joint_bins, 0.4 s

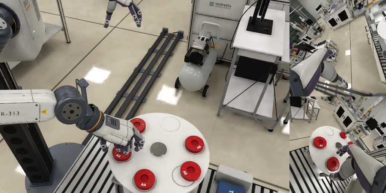R joints 48 106 -63 120 77 -38 25, 421 -476 1136, 0 0 -100, 100 0 0, 75, tips 15 2 124, 24 92 125, 6 92 125, -10 41 66, -21 39 60. L joints 111 13 -88 113 -105 94 -80, 449 -52 1289, 0 0 -100, -100 0 0, 96, tips 15 12 123, 21 -106 124, 4 -106 125, -13 -107 122, -28 -104 102. Torso joints 867. Base. Camera 451 -916 1746, 6 72 -69, 100 -9 0

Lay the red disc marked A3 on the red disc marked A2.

125 125 122 127 117 135 135 199 128 128 128 128 128 128 128 128 128 128 128 128 128 128 128 128 128 128 128 128 128 128 255 128 128 128 128 128 128 128 128 128 128 128 128 128 128 128 128 128 128 128
